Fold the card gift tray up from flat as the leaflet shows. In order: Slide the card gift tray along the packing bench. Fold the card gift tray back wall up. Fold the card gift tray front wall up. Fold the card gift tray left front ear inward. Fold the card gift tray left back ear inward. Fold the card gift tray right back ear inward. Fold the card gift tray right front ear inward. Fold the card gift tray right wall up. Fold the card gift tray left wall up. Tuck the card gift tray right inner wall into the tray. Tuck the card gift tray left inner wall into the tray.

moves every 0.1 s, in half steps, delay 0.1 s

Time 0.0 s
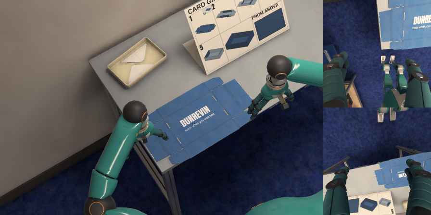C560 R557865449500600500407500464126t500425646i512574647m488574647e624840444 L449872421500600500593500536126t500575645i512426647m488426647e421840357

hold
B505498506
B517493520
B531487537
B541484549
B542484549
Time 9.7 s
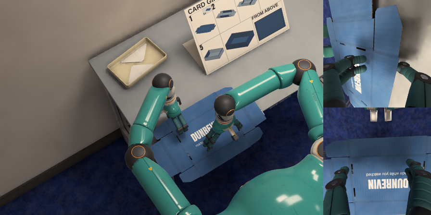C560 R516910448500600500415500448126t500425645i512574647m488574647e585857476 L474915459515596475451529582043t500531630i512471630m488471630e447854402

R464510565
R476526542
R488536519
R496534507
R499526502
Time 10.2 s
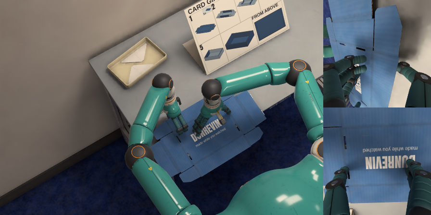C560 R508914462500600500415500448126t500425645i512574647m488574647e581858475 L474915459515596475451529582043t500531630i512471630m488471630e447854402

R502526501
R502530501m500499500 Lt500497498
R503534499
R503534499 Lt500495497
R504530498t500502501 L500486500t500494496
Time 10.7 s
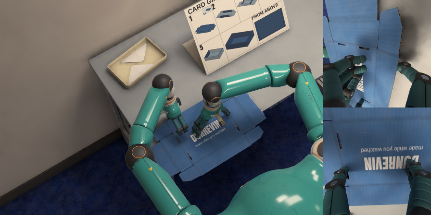C560 R507917462498600501415499448126t500424645i512574647m488575646e582860475 L474916459515595474451530582047t500534632i512471630m488471630e447854402

Rm500498501 L503480495
L507480488t500493496
Rt500503501 L510486485
R503522499t500503502 L511488483t500493496
Rt500504502 L512490481
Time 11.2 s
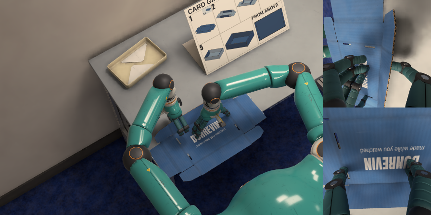C560 R507918462499600501415499447126t500423645i512575646m488575646e581861475 L475913457515596475451529582045t500533630i512471630m488471630e445853400

Rm500498501 L514494481
L516498479t500493497
Rt500505502i500499501 L513500480
L513502480
Rm500497501 L512506481498500499500
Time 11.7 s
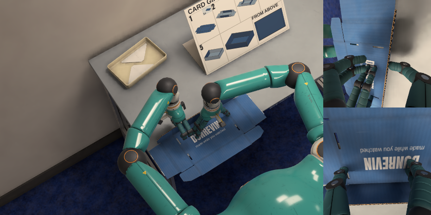C560 R507918462499600500415499447126t500423645i512575646m488575646e581861475 L478911452515596475450529582044t500532629i512471630m488471630e441852397

Rt500505502 L511508483t500493498
Ri500498501m500497502 L510510485
Rt500506502 L509512486t500494499
L506510490
L504508493t500496500
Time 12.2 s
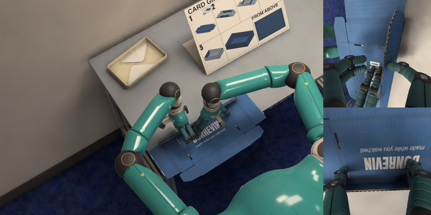C560 R507918462499600500415499447126t500424645i512575646m488575647e581861475 L481912448515596475450529582041t500529628i512471630m488471630e439852395

Rm500496501 L503508495t500497500
Rt500507503i500497501
hold
Lt500498501
L502504497500500500500
Rt500508503m500496501 L503482495505500503500
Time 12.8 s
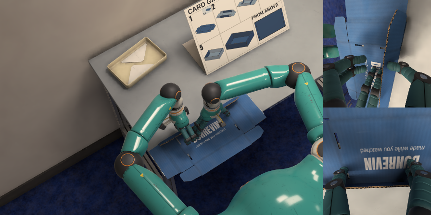C560 R507918462499600501415499447126t500424645i512575646m488575646e581861475 L481912447515596476450529582041t500529628i512471630m488471630e439852395

L504460490512498507500t500498501
Ri500496501 L515466476520498513500e475458472
L525486461527500517500t500501500e473464469
Rt500509503m500495502 L531498451529500518500t500502500
Ri500496502 L533504448529500518500t500503500
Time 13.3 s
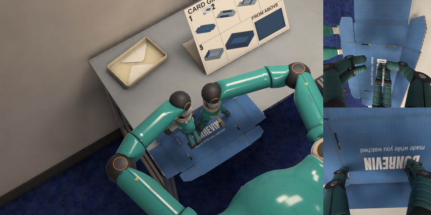C560 R507918462499600501415500447126t500424645i512575646m488575646e581861475 L485906441504600493448508585041t500529630i512471630m488471630e434845390

L535510444527500517500
Rt500509504 L536512442528500515500
Ri500495502m500495503 L536512442530500516500
Rt500509504 L535516444529500518500
L532530449524500518500
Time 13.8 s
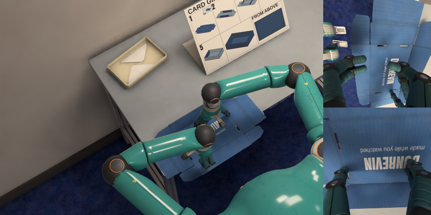C560 R507918462499600501415500447126t500424645i512575646m488575647e581861475 L494908426487597521449476582043t500531630i512471630m488471630e432841387

Ri500495502m500494502 L527542453523500517500
Rt500509503 L523550463520500513500e539536543
L519552474516500508500e536540537
Rt500510503 L507550488e523538519
Ri500495503 L498542503
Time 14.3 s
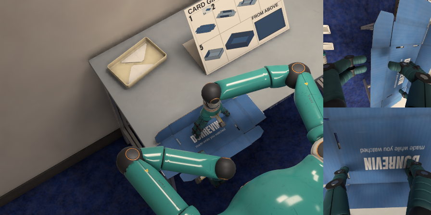C560 R507918462499600501415500447126t500424645i512574646m488574647e581861475 L501920416477589539453455576043t500531630i512471630m488471630e441849397

L482524529
Rt500510504 L472508544
L477494537
Rm500494502 L489486521
L496480510497500498500
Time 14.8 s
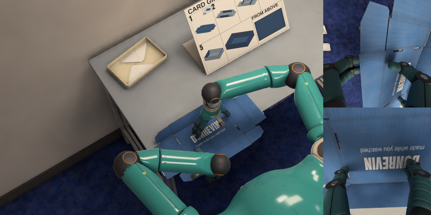C560 R507918462499600501415499447126t500425645i512574647m488574647e581861475 L496923423476589538453455576043t500531630i512471630m488471630e438851395

L497478505495500497500
Ri500494501 L497478505495500497500
L496476507495500497500e495474492
L496476507493500496500
L496476510493500496500i500503498m500503498
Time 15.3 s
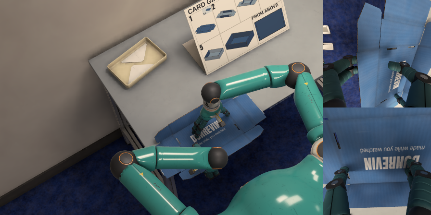C560 R507918462499600501415500448126t500424645i512575646m488574647e581861475 L496918424478591535452459578046t500531630i512468632m488468632e437847393

L494478513493500496500i500504498m500504498
L492478516493500496500i500505497m500505497
L490480520493498496500m500506497
Ri500493503 L489482521493498496500i500506497
Rm500496502 L488486523494500494500i500506497m500506497
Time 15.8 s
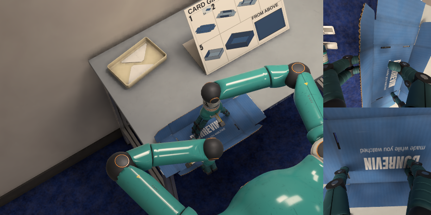C560 R507918462499600501415500448126t500425645i512575646m488573647e581860475 L494913427481594530451465580046t500531630i512468631m488468631e435843390

L488488523494500494500i500507497m500507497
Rt500510503 L487492525493500496500m500507497
Ri500493503 L487494525493500496500
Rm500495501 L485498524493498496500m500507498
L484500525493498496500i500505498
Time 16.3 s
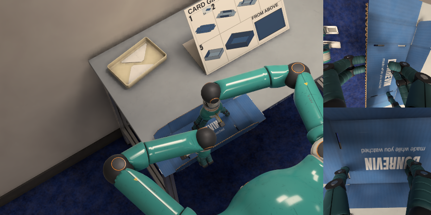C560 R507918463499600501414500449126t500426646i512575646m488574647e581861475 L491911432485596525450471582044t500531630i512470630m488470630e433842388

L484504525493500496500
L486508526493500496500i500504499e500500500
Rt500509503 L485512524493500496500
Rm500496502 L486514522495500497500
L489512514i500503500
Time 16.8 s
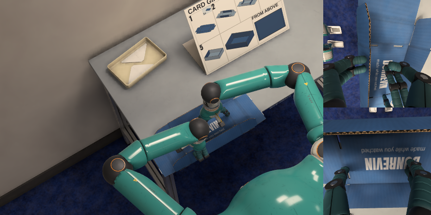C560 R507918463499600501414500449126t500426645i512575646m488573646e581861475 L488912437489598519449478583043t500531630i512472629m488471630e432842387

Ri500492503 Lm500505499
Rt500508503 Li500502501
Li500501501m500504500
L493500503t500503501i500497503m500500502
L484470495499500502500t500506507i500486515m500489515
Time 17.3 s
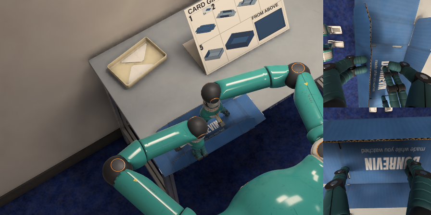C560 R507918463499600501414500449126t500425645i512574647m488573647e581861475 L487913438490598518449479583042t500531630i512472630m488472630e432843387

L475442484497506501500t500517515i500477518m500479519
L474452477496518502500t500520513i500482511m500480514
Rm500497501 L479476473494530501500i500488503m500483506
L484492473494534501500i500494500m500490502
L488498474494536501500i500497500
